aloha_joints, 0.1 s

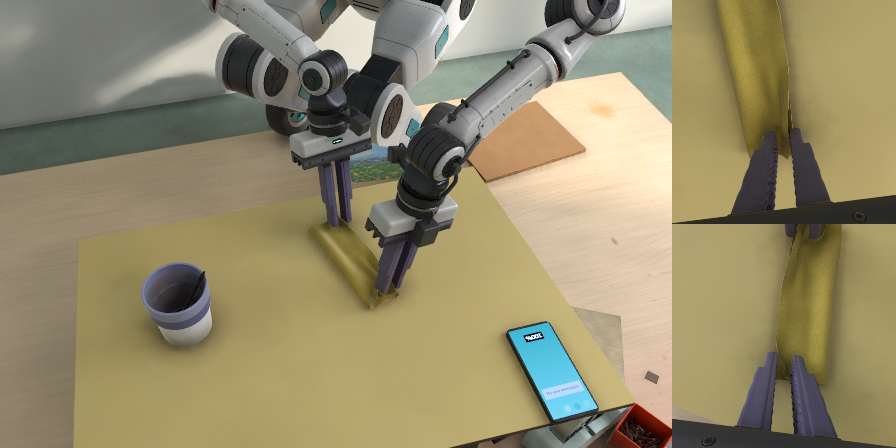R joints 44 -14 -102 58 -144 55 31, 350 185 23, 22 24 -95, 86 -51 7, 15. L joints 15 45 -40 83 48 -59 -98, 432 326 22, 18 -11 -98, -84 49 -21, 15. Torso joints 18. Camera 989 555 825, -58 -34 -74, -51 86 0
[0.254, 0.781, -0.694, 1.455, 0.843, -1.035, -1.714, 0.12, 0.768, -0.236, -1.785, 1.020, -2.511, 0.960, 0.539, 0.12, 0.018]

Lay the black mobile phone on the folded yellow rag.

[0.239, 0.809, -0.687, 1.494, 0.848, -1.047, -1.699, 0.12, 0.772, -0.229, -1.787, 1.062, -2.525, 0.984, 0.566, 0.12, 0.018]
